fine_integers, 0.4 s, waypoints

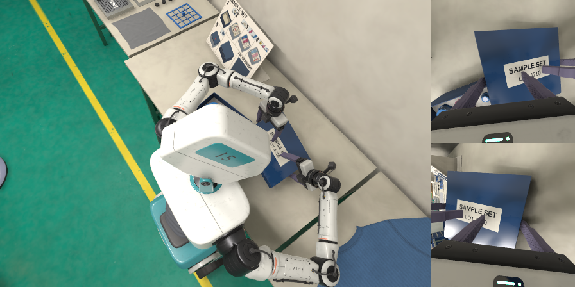R 477 -24 59, 0 67 -74, 4 -74 -67, 104. L 468 153 132, 2 2 -100, 4 -100 -2, 105. Base. Camera -50 -234 1214, 23 37 -90, 86 -51 1
47722,-2358,5892,-24020,-440,-159,10377,46816,15318,13173,-31194,-662,-363,10452,0,0,0

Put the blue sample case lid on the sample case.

47542,-892,7123,-23622,-543,-115,9963,46705,14193,13215,-31563,-606,-516,10037,-7,0,0
